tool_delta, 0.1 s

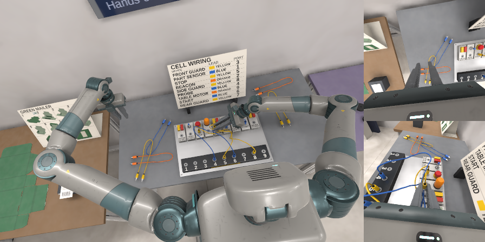R 34 1070 510, -74 67 -10, -13 0 99, 14. L -445 885 517, 0 100 0, 99 0 13, 27. Base. Camera 1163, -13 88 46, 99 15 0

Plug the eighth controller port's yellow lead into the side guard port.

R495500506500500500486 L500500500 B500500500
